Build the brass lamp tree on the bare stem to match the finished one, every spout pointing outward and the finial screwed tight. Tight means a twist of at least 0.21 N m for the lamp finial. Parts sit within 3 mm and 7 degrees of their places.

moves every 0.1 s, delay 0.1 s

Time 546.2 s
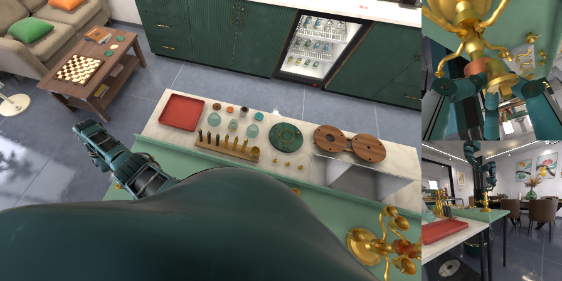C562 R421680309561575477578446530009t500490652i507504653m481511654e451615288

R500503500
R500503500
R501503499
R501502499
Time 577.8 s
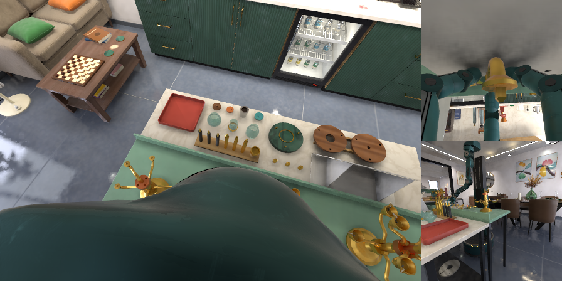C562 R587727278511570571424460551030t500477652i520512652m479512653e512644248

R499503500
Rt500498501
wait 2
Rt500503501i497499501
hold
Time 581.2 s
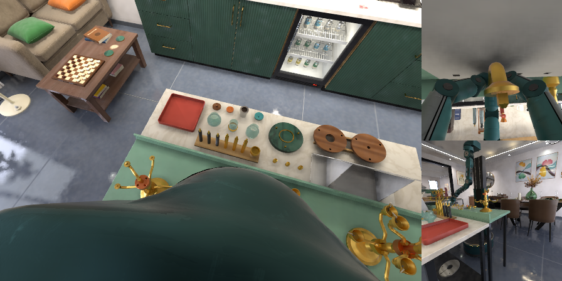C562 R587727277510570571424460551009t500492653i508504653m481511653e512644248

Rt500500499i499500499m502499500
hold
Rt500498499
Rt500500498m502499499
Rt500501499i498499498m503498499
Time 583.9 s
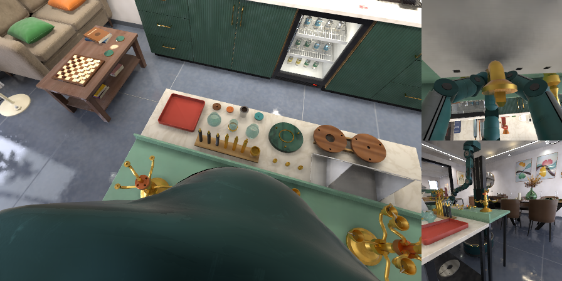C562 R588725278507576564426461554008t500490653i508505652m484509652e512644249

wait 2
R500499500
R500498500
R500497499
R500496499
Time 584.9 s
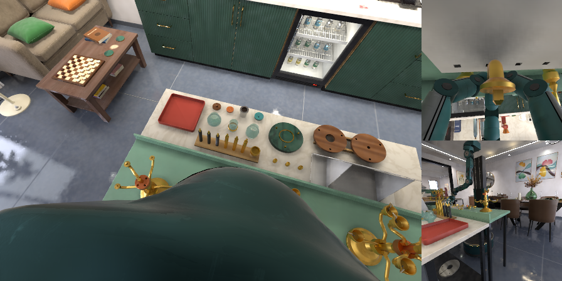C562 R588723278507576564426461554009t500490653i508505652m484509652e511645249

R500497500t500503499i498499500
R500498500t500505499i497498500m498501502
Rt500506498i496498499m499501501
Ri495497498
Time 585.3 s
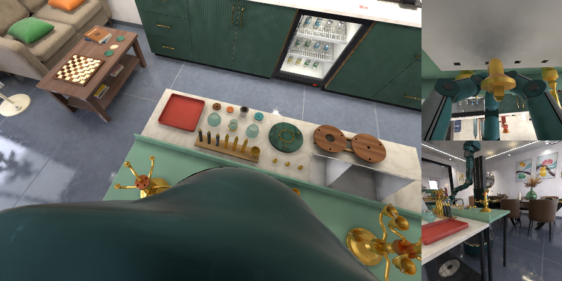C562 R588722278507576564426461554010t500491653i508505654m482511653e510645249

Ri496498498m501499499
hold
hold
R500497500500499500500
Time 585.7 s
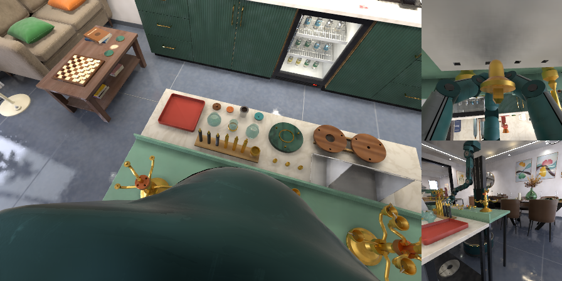C562 R588722278507576564426461554009t500492653i508505654m482511653e510645249

R500493500499499500500
R500492500499499499500
R499492500499499499500
R499492500499499499500
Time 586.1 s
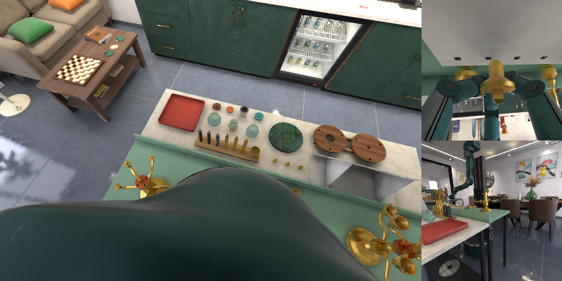C562 R588720278507577564425462554009t500492653i508505654m482511653e509645249

R500490500498499500500
R500488500498498500500
R501486500498497499500
R500486501498496499500
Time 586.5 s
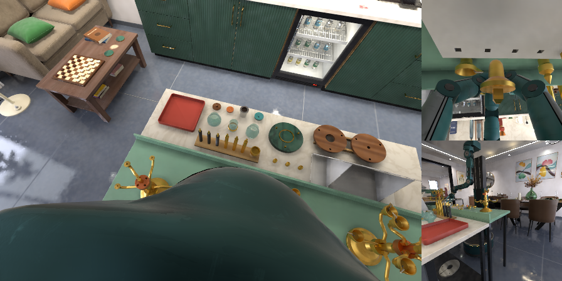C562 R588716278506578562423464553009t500492653i508505654m482511653e508645249

R499487502498494500500
R497489504499493501500
R495490505499493501500
R492491506499493501500
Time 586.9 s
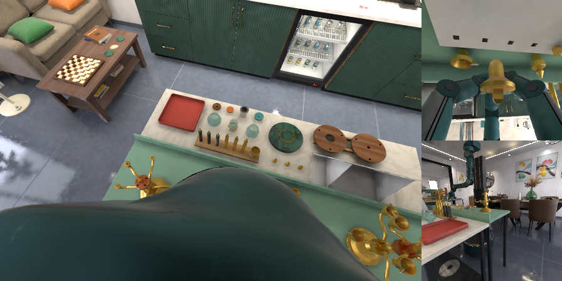C562 R587711279501580560419465547009t500492653i508505654m482511653e508645249

R490493506499493501500
R489494508500493501500
R488495509500493501500
R487496509499493501500
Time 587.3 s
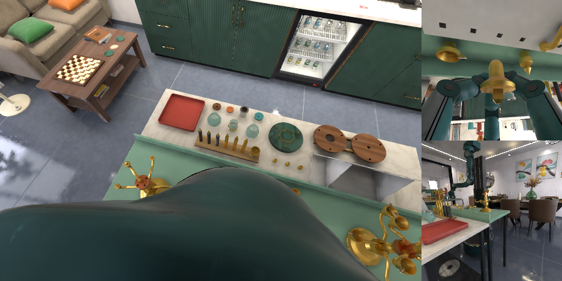C562 R583708282494580559415464540009t500492653i508505654m482511653e506645249

R486496509499492500500
R486496509500492501500
R485496509500493501500
R485496509500493501500
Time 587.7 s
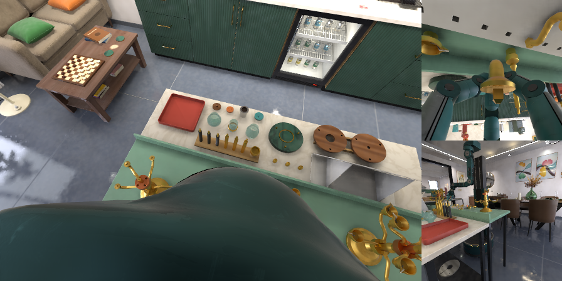C562 R577706286487581558412464531009t500492653i508505654m482511653e504645248

R484496509500493501500
R485497509500493501500
R484498510500493500500
R484498510500492500500
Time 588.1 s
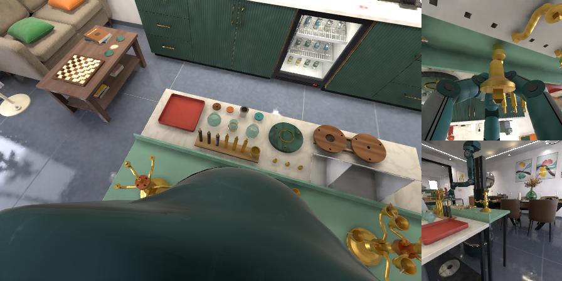C562 R570705289481581556410463522009t500492653i508505654m482511653e501645248

R483497509500492501500
R484496509500493501500
R484497509499493501500
R485497509499493501500
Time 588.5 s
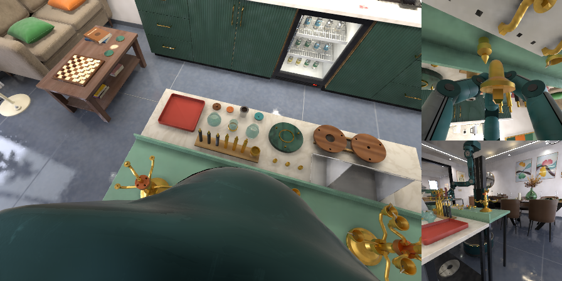C562 R562704294473581552408463511009t500492653i508505654m482511653e498645247

R485496509500493501500
R484496509501492501500
R484496509500492500500
R486496508500493500500
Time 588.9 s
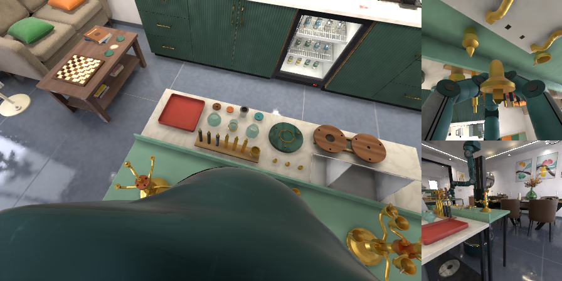C562 R556703297468581549408462502009t500492653i508505654m482511653e497645246

R487496507500493501500
R488496506500493501500
R488496506500494500500
R489496506501495500500
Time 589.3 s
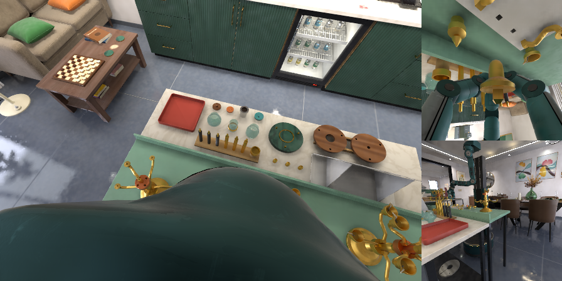C562 R551701300463581545408461493009t500492653i508505654m482511653e496645245

R490497505501495501500
R492497504500495501500
R493497503500496500500
R494497503500497500500
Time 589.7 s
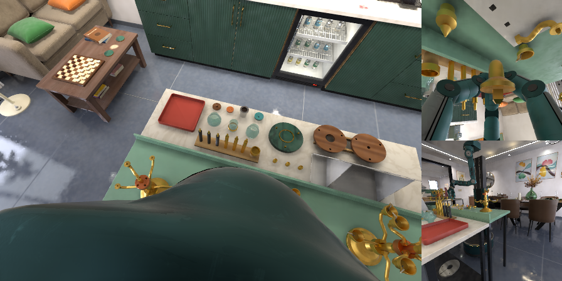C562 R547700302459581543409461487009t500492653i508505654m482511653e496645245

R495498502500497500500
R496499502
R497499502500498500500
R498499501
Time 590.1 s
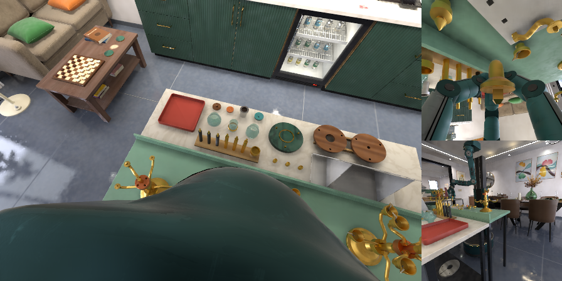C562 R545700303458581542409461484009t500492653i508505654m482511653e495644244

hold
R500499500
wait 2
R498499501500499500500
R496499501500498500500
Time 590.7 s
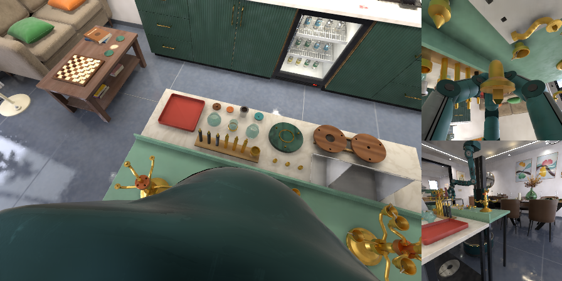C562 R544699303457581541410461483009t500492653i508505654m482511653e495644244

R495499502500497500500
R495498502500497500500
R495498503500497500500
R493498503500496501500
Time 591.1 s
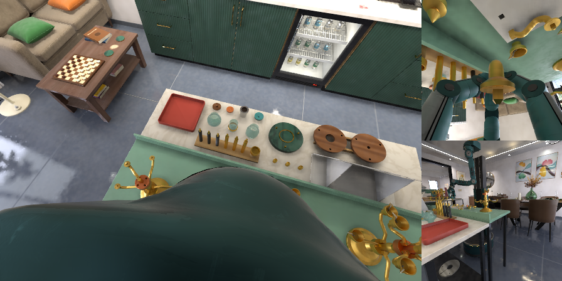C562 R542699304456581540410461479009t500492653i508505654m482511653e495644244

R491497503500495501500
R490497503501495500500
R489497504501495500500
R488496505501494501500
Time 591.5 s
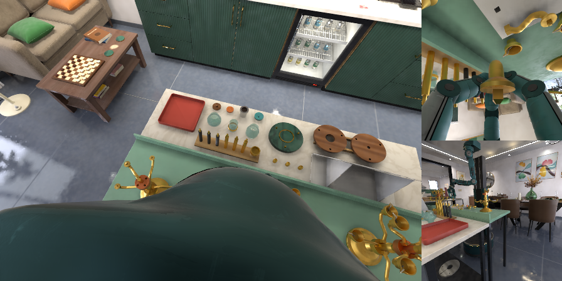C562 R538698305453580537412461473009t500492653i508505654m482511653e495644243

R487495505500493501500
R486495505500493500500
R486496505501493500500
R486496505501492501500
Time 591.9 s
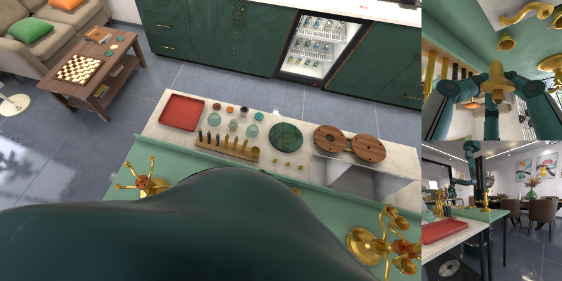C562 R533696307449580533415460465009t500492653i508505654m482511653e495644242

R485496505501492501500
R486495506501493501500
R485495505500493501500
R486495505500493500500
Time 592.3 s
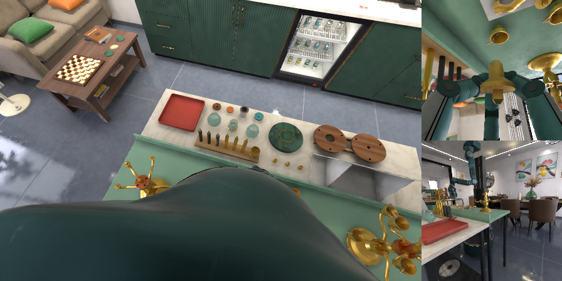C562 R527695309445579528420460455009t500492653i508505654m482511653e495644241

R486496505501492500500
R486496505501492501500
R486495505501493501500
R485495505501493501500
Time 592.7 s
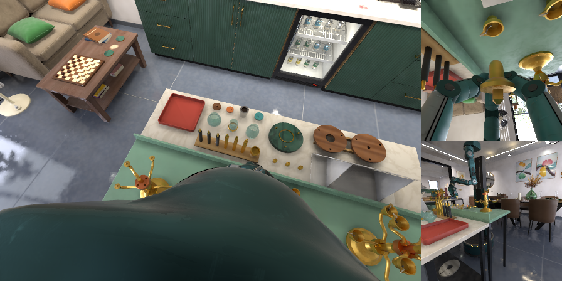C562 R521693311442578522426460446009t500492653i508505654m482511653e496644241

R485495505501492501500
R486496505500492500500
R487496505500493500500
R487496505501493501500
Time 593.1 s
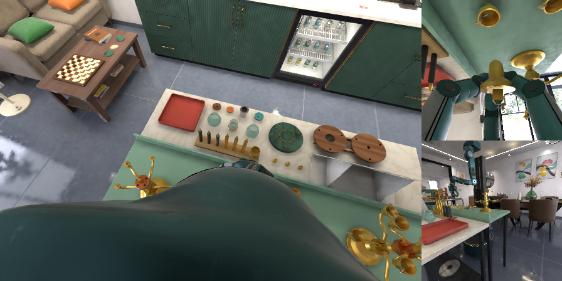C562 R515691313440578516432460438009t500492653i508505654m482511653e497644241

R486495505501493501500
R486496504500493500500
R486496504500493500500
R486496504501492501500
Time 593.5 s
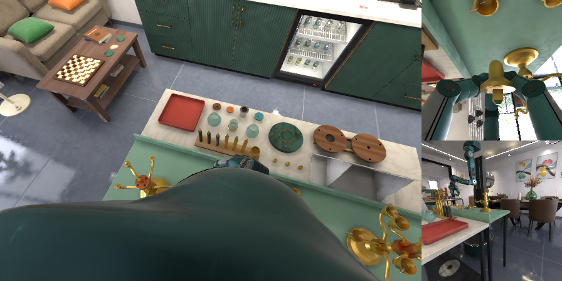C562 R509690314438578510439460432009t500492653i508505654m482511653e498644241

R485496504501492501500
R485496503500493500500
R486496503500493500500
R487496502501493501500
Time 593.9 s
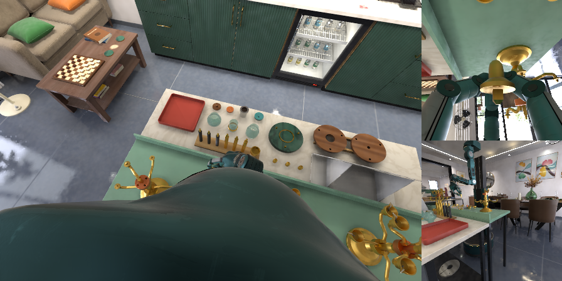C562 R503688316437577504447460425009t500492653i508505654m482511653e500645242

R488497502501494501500
R489497502500495500500
R491498502500495500500
R492498502500496500500
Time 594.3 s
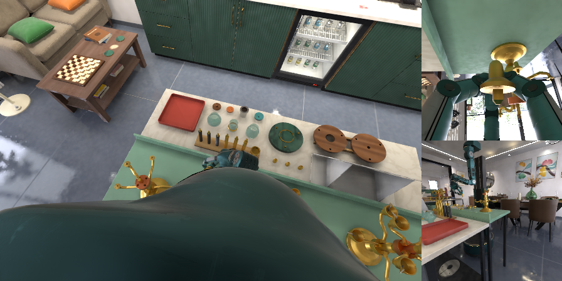C562 R498687317436577499454460421009t500492653i508505654m482511653e501645243

R494499501500497500500
R495499501500497500500
R495499500
R495499500500498500500
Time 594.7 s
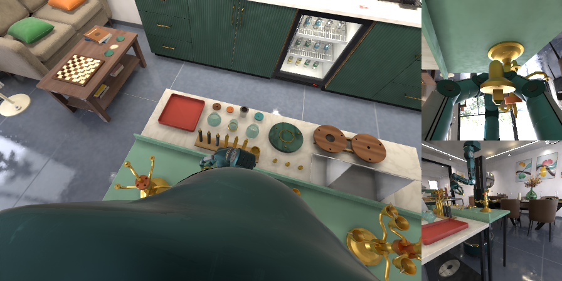C562 R495687317436577496458460418009t500492653i508505654m482511653e501645244

hold
R499499500
hold
hold
R498499500500499500500
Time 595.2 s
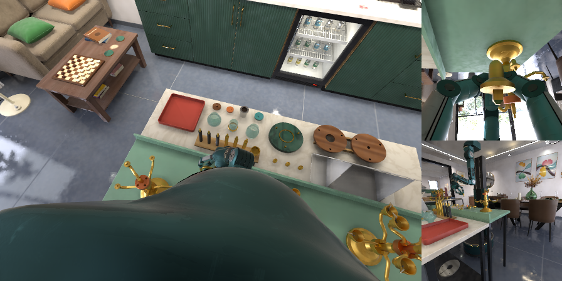C562 R494687317436577495459460418009t500492653i508505654m482511653e501645244

R496499500500498500500
R495499500500497500500
R495499500501497500500
R494498500501497500500
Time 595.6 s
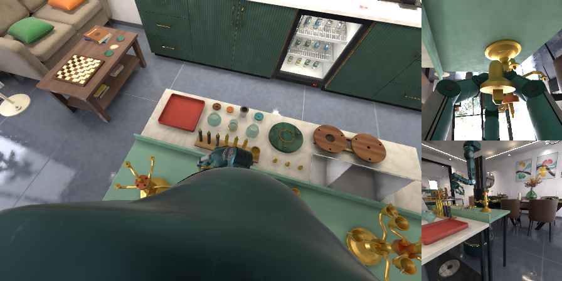C562 R493686317437577493461460417009t500492653i508505654m482511653e502645244

R493497500500497500500
R492497501500496500500
R491498501500495500500
R489498501500494500500
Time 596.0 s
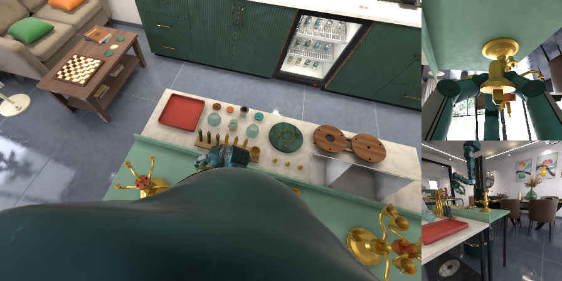C562 R490686317437577490466461415009t500492653i508505654m482511653e502645245

R488497501500494500500
R487497500501493500500
R486497499501493500500
R485497499500493501500
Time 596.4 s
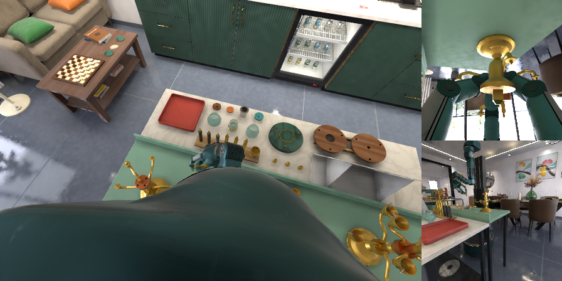C562 R484685317438577485474461411009t500492653i508505654m482511653e502645246

R484496500500493501500
R484496500500493500500
R484496500501493500500
R484496499501493500500
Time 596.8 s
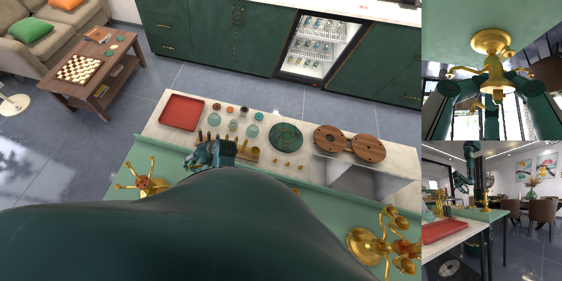C562 R478683317440577479483461409009t500492653i508505654m482511653e503645248

R484496499500492500500
R484496499500492500500
R484496499500493501500
R484496498501493501500
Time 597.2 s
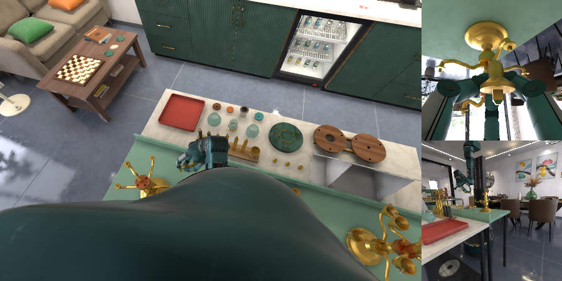C562 R471682316443577473493462408009t500492653i508505654m482511653e503645251

R484496498501493500500
R484496498501493500500
R484496499500493500500
R483496499500493500500
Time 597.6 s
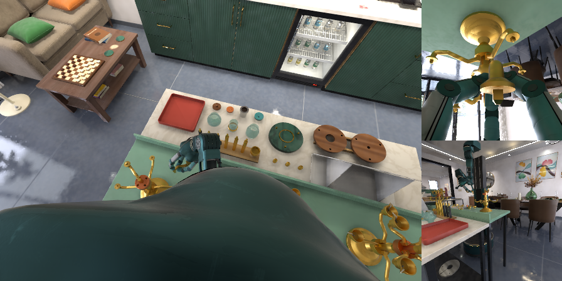C562 R465681315446577468502463407008t500493653i508505654m482511653e502645253

R482496498500493500500
R482496497501493501500
R483496498501492501500
R483495498501492500500
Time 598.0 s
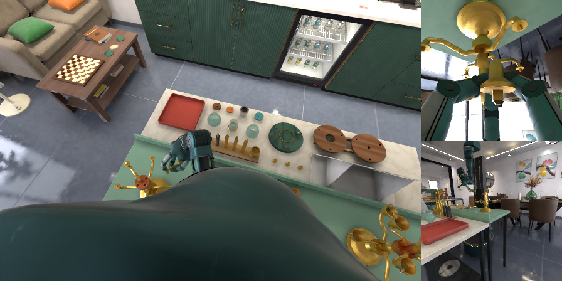C562 R457679314450577462514464408008t500493653i508505654m482511653e501644257

R482495498501493500500
R482494498501493500500
R483494498501493501500
R484493498501493501500
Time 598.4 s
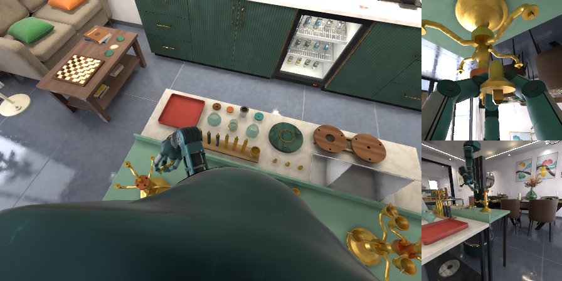C562 R450677313454578458522465409008t500493653i508505654m482511653e500644260

R485493499501493501500
R484493498502494500500
R484493497502494500500
R485494496501495500500
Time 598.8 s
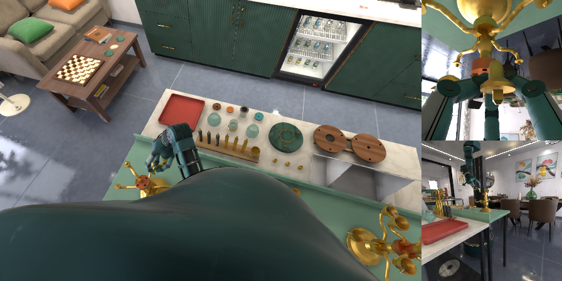C562 R443674312458579455532467411008t500493653i508505654m482511653e496643264

R487496495501496500500
R489498494
R492500495500499501500
R496501497500499501500
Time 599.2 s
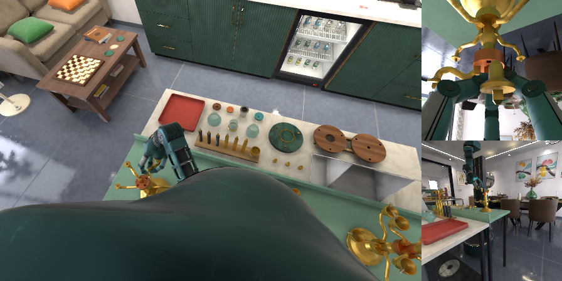C562 R438673310459579455535468412008t500493653i508505654m482511653e495643265

R499500499
hold
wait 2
R499501500
R498502499
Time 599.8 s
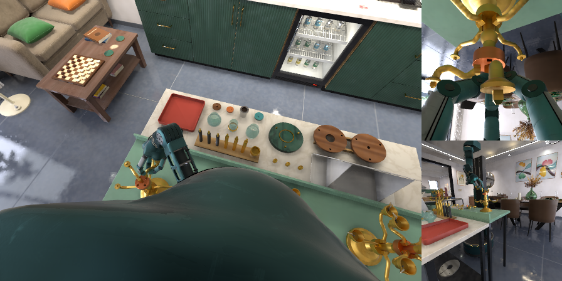C562 R438673310459579454536468412008t500493653i508505654m482511653e495643264

R498504498499501499500
R498504498
R497504499
R497504499500501500500
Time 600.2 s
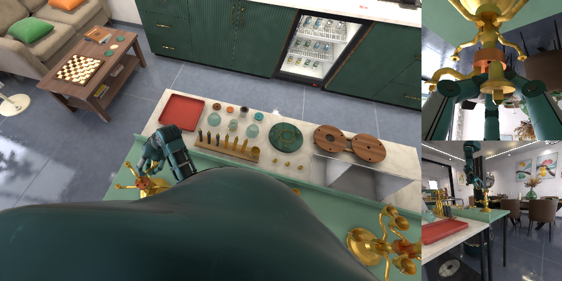C562 R437675309459579454535467412008t500493653i508505654m482511653e495643264

R498504499
R499503499500501500500
hold
hold
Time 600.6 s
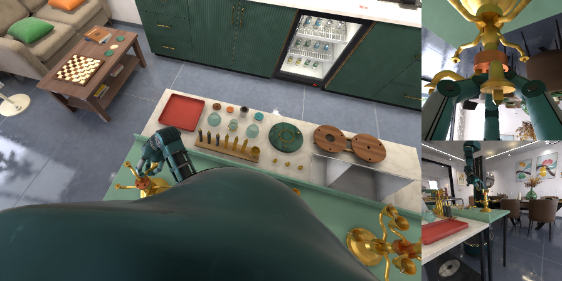C562 R436677309459579454534467412008t500493653i508505654m482511653e495643263

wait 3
R500500500
hold
R499501499
hold
R500502499
R500502500
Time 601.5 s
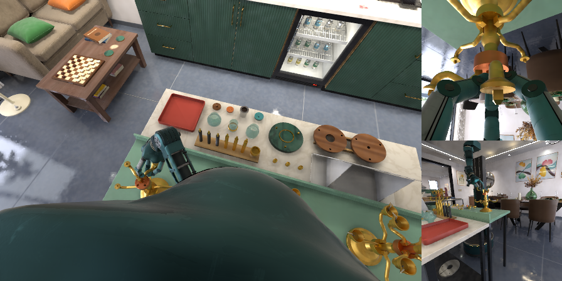C562 R435677308459579454534467412008t500493653i508505654m482511653e495643263

R500503500
R500503500
R500503500
R500503500
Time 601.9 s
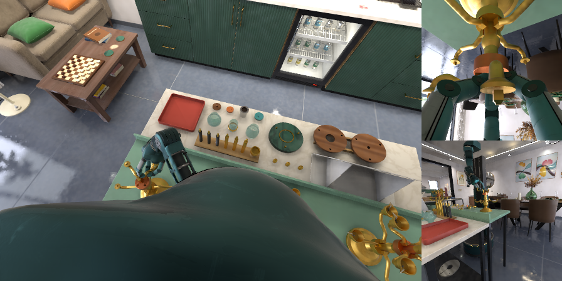C562 R435679308459579454534467412008t500493653i508505654m482511653e495643263

hold
hold
hold
R500501500
R500502500
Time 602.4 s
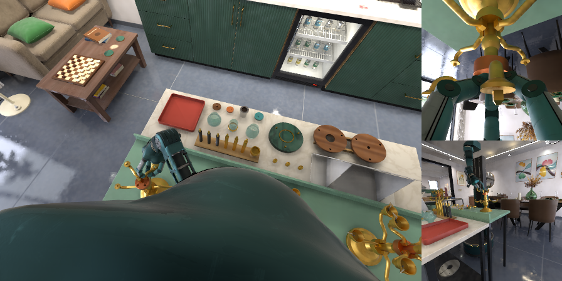C562 R435679308459579454534467412008t500493653i508505654m482511653e495643263

R501503500
R501503500
R500503500
R500502500
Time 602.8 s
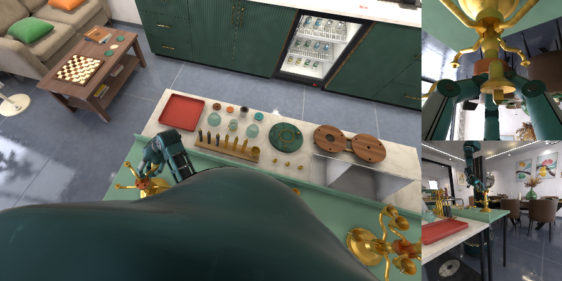C562 R436681308459579454534467412008t500493653i508505654m482511653e496643262

R500502500
R500503499
R500503499
R501503500
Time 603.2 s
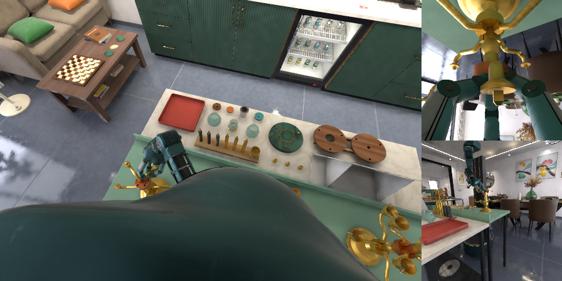C562 R435682308459579454534467412008t500493653i508505654m482511653e496643262

hold
hold
Rt500498500i500500499
Rt500497500i502501500
